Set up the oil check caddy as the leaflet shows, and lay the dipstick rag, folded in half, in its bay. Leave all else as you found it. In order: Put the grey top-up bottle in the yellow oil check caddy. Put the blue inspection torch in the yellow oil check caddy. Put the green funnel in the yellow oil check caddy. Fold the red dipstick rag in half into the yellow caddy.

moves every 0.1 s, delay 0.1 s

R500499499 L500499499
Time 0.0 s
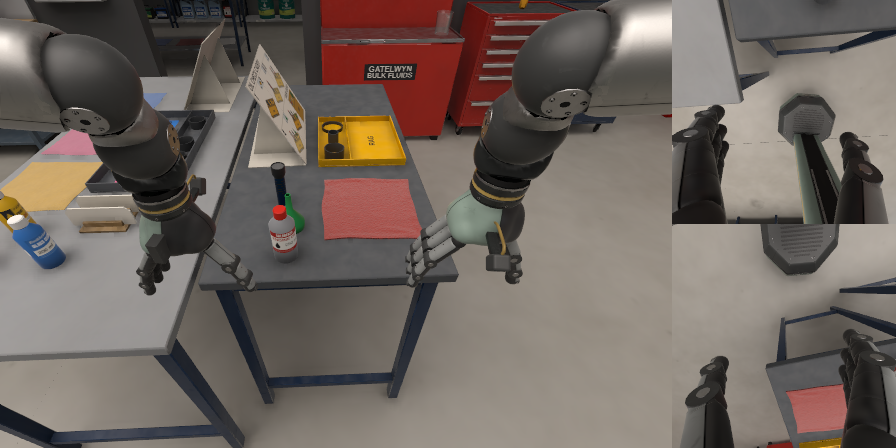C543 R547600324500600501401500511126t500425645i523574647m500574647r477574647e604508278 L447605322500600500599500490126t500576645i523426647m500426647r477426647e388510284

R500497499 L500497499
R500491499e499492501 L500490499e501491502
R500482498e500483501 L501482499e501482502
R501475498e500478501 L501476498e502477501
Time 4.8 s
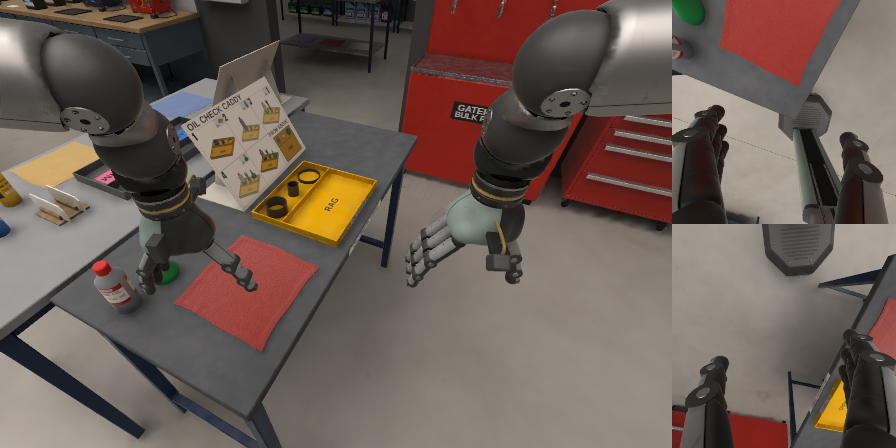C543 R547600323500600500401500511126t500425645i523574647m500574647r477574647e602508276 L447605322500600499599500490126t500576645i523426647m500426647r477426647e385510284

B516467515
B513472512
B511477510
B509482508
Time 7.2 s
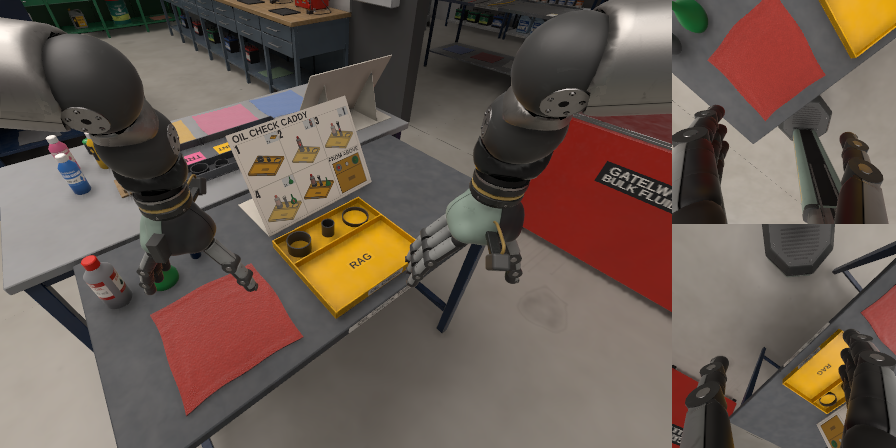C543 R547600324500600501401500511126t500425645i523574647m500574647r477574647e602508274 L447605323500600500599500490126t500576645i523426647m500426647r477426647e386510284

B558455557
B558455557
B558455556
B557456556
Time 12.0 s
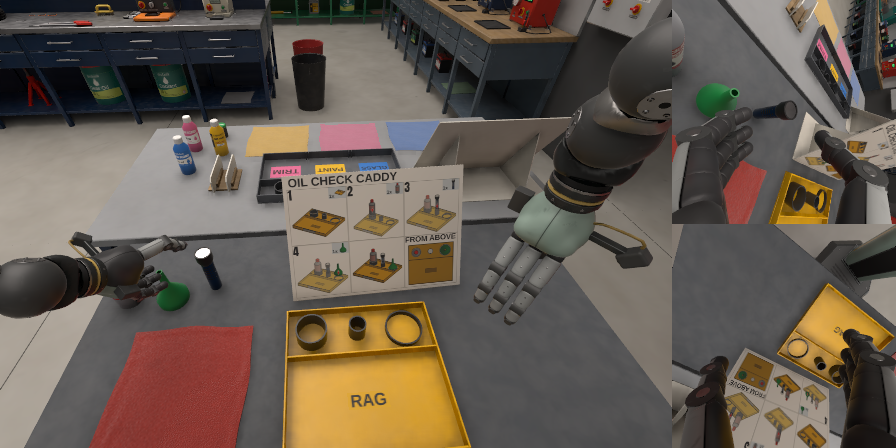C543 R569600321499600500427500432126t500425645i523574647m500574647r477574647e617509266 L416628351526567570565435538073t500546645i523455647m500455647r477455647e366601233

R506499497500495500500 L506488515491497501500t500501500e488454544
R505499497500496500500 L503490511494498500500e495466531
R504500498500497500500 L503493509494498500500e499480526
R503500498500497500500 L502494509494498500500e504489527
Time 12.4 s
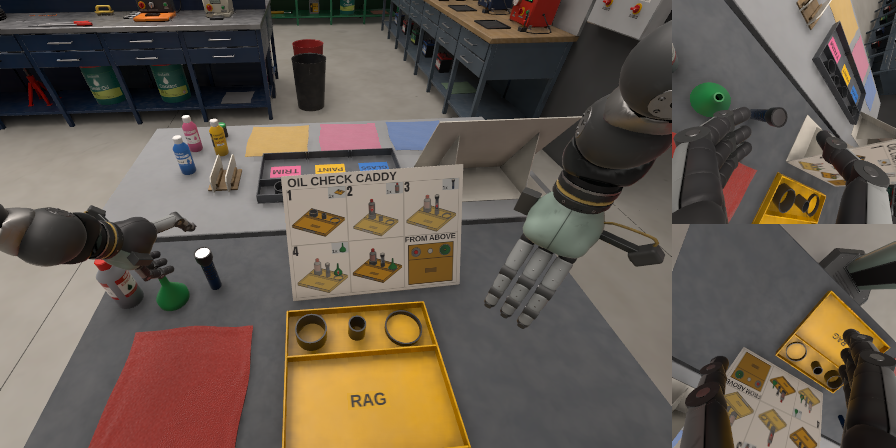C543 R571600321500600500432500427126t500425645i523574647m500574647r477574647e617509264 L418624358522575562564441549076t500547645i523454647m500454647r477454647e359582253

R503499499500496500500 L502493510495498500500e509503527
R504500499500496500500 L504493510495498500500
R504499499501497500500 L506493510494498500500
R504499498501497500500 L507493511494498500500
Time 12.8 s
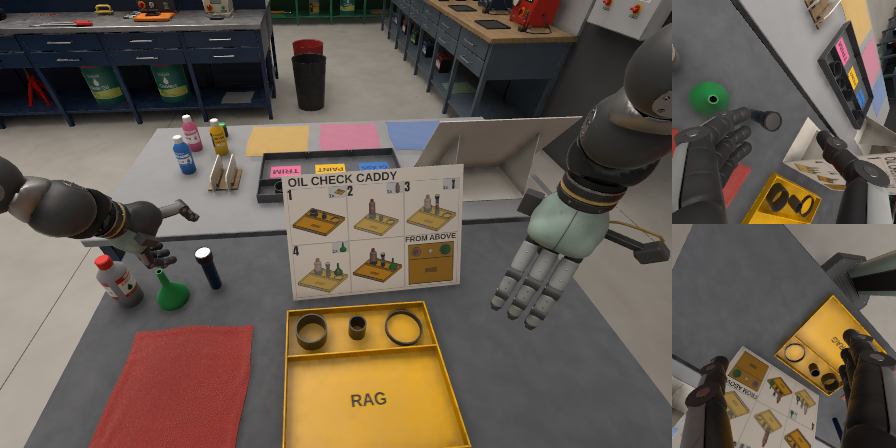C543 R573600321500600500436500423126t500425645i523574647m500574647r477574647e618509264 L420622363520580556563445556076t500547645i523454647m500454647r477454647e362581264

R504500498500496500500 L506492511493498500500e513495531
R505500498500495500500 L504492511492498501500e509478530
R506500498500494500500 L502492512491497501500e507468528
R506499498500494500500 L502492512491497500500e508467526
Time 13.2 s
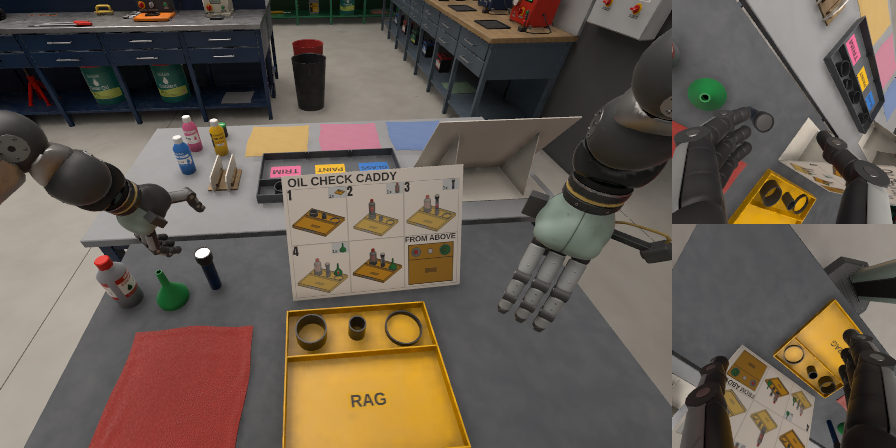C543 R575600321500600500441500419126t500425645i523574647m500574647r477574647e619510263 L422619368518586547561453563076t500547645i523454647m500454647r477454647e368579277

R505499498500495500500 L501491511492497500500e508466522
R506499498500493500500 L491493507490496501500e508463519
R509499498500491500500 L477497502488495503500e506462513
R510499497500490500500e501501498 L467500497487494504500e506462510
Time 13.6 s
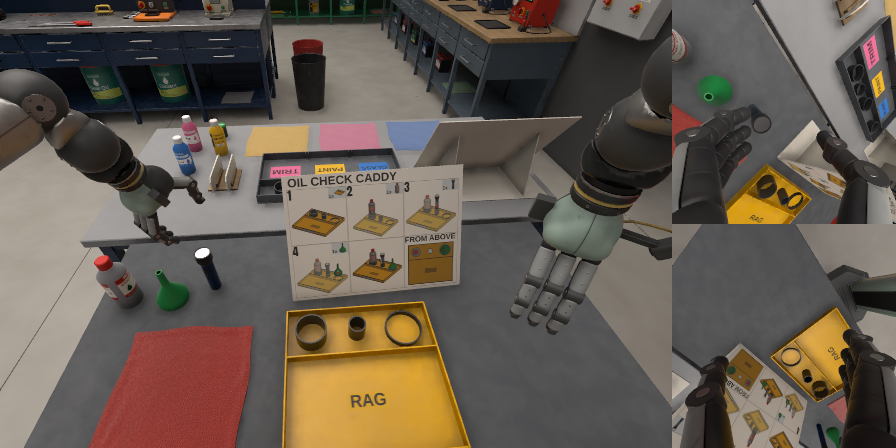C543 R577600320500600500450500414126t500425645i523574647m500574647r477574647e620510261 L419617372514593535558464573076t500547645i523454647m500454647r477454647e370564286

R511499497500488500500e502498495 L459503490486494504500e505465505
R512499497500486500500e502499494 L452506484486494504500e504468502
R513499497500486500500e503500495 L450508482486494504500e505472502
R513500497500486500500e503501495 L450509482487495504500e507476506
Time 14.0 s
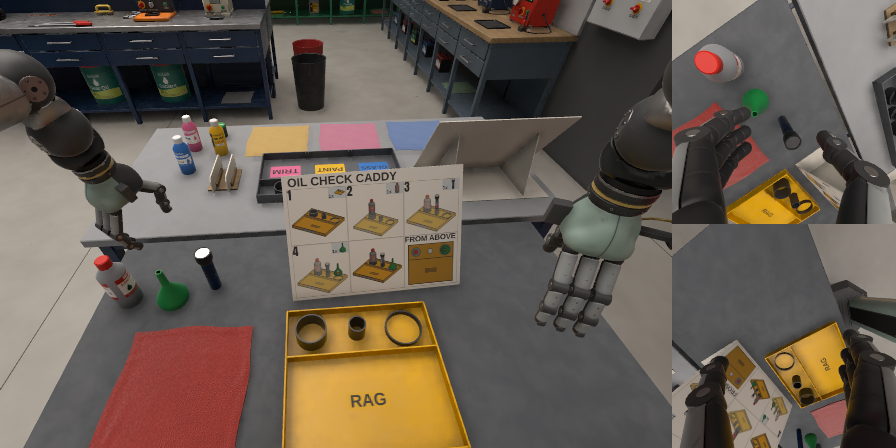C543 R583599319500600500469500405126t500425645i523574647m500574647r477574647e622509258 L397619367506599513551486585076t500547645i523454647m500454647r477454647e372546287

R512500498500487500500 L452511482488495504500e508483506
R511500498500489500500 L455514483490496504500e507491506
R508499498500491500500 L465514487e503496503
R506499498500494500500 L476512490e500497500
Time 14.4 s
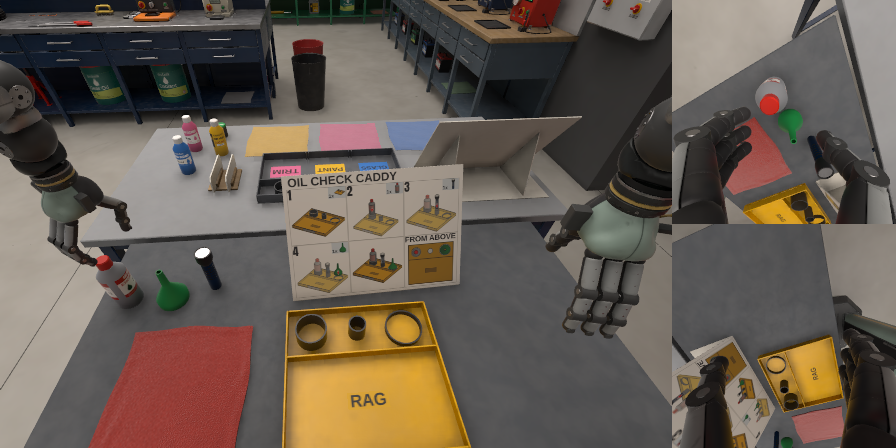C543 R587600319500600500485500401126t500425645i523574647m500574647r477574647e623510256 L379624361501600500547499588076t500547645i523454647m500454647r477454647e374542288

R503499498500497500500 L489507494500500501500e500499500
R502500498
hold
hold
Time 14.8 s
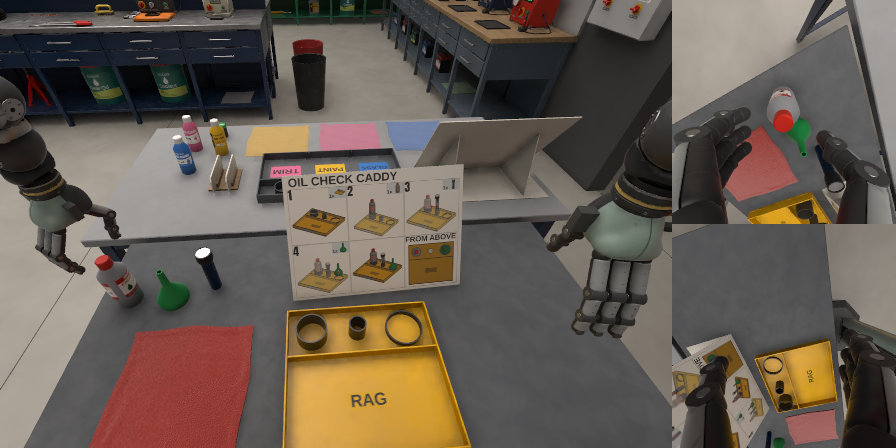C543 R588600319500600500489500401126t500425645i523574647m500574647r477574647e623510255 L375627359501600500547500588076t500547645i523454647m500454647r477454647e373541287

hold
hold
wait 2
R501499498 L501498498
L501497497
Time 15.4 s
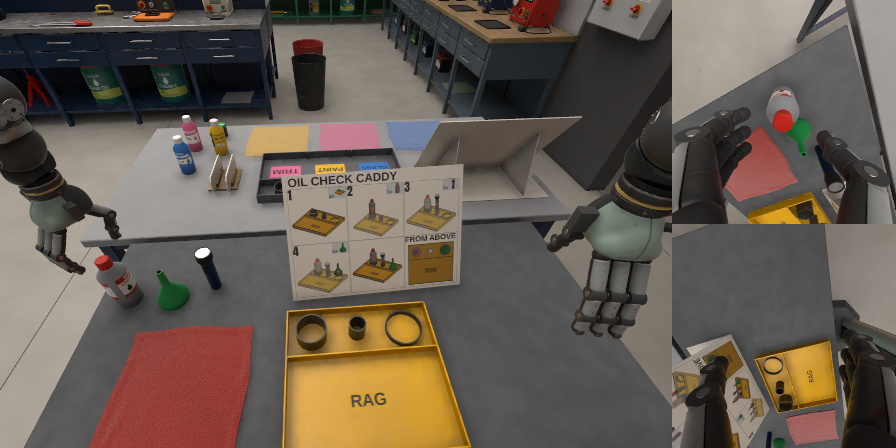C543 R588600319500600500489500401126t500425645i523574647m500574647r477574647e623510255 L375627359500600500547500588076t500547645i523454647m500454647r477454647e373541287

R501499498
hold
L501499499
hold
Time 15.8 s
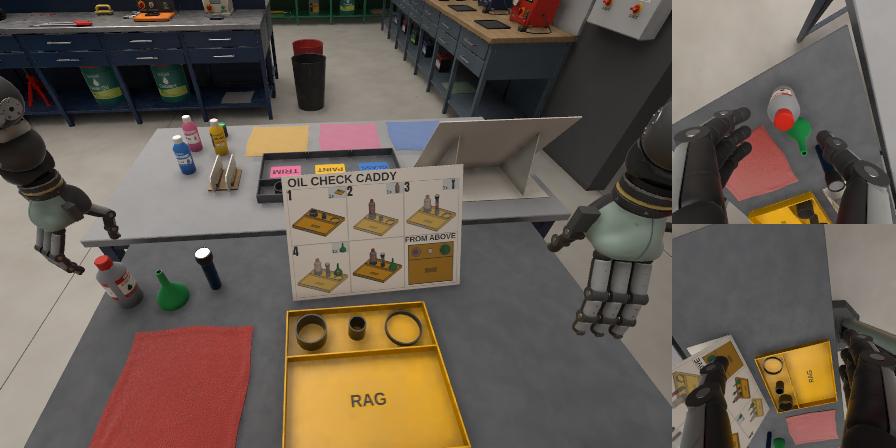C543 R588600319500600500489500401126t500425645i523574647m500574647r477574647e623510255 L375627359500600500547500588076t500547645i523454647m500454647r477454647e373541287

L500505499t500499500
L500514498t500495500i500502500m500502500r500502500
L499522497t500499500i500500499m500500499r500500499
L499525498t500495500i500503500m500503500r500503500
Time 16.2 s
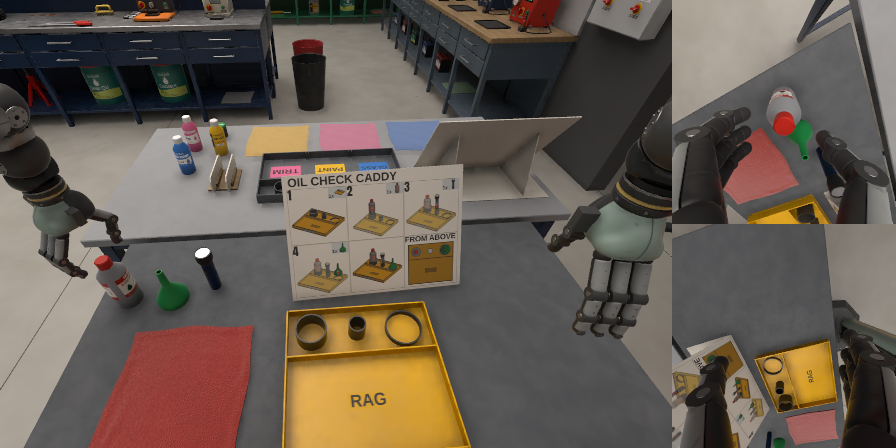C543 R588600319500600500489500401126t500425645i523574647m500574647r477574647e623510255 L375632359500600500547500588073t500545645i523455647m500455647r477455647e373543287

L500525498t500501500i500501500m500501500r500501500
L501525499
L501524499
L500522499
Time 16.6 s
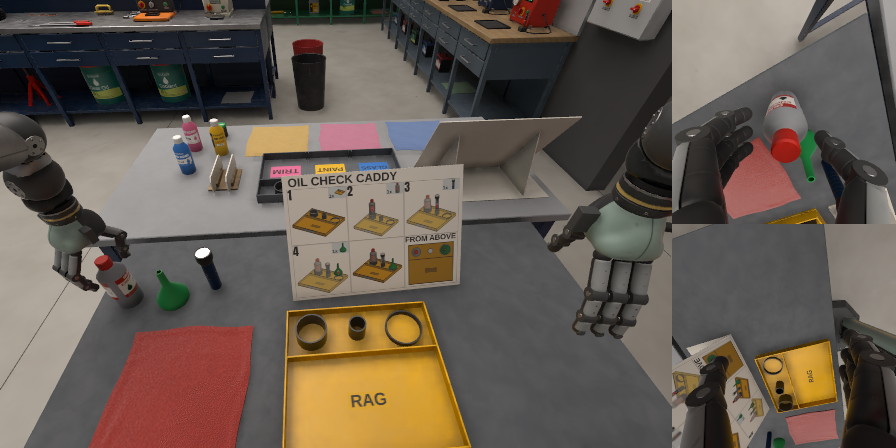C543 R588600319500600500489500401126t500425645i523574647m500574647r477574647e623510255 L375643359500600499547500588072t500545645i523456647m500456647r477456647e373547288

L500515499t500496500i500504500m500504500r500504500
L501507498t500493500i500507500m500507500r500507500
Lt500489500i500510500m500510500r500510500
Lt500488500i500511500m500511500r500511500
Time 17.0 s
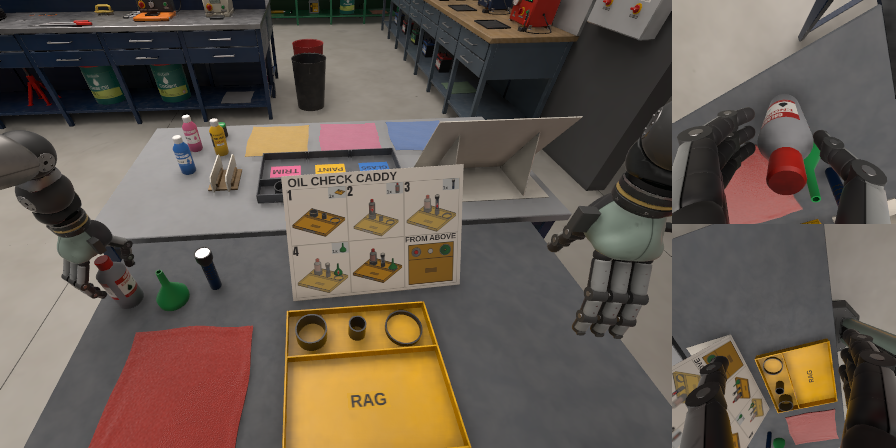C543 R588600319500600499489499401126t500425645i523574647m500574647r477574647e624510255 L375649359500600500547500588064t500542645i523460647m500460647r477460647e373550289

Lt500488500i500512500m500512500r500512500
L500499499t500499500i500499500m500499500r500499500
Lt500497499i500498500m500502499r500498500
Lt500493498i500499499m500505499r500499499
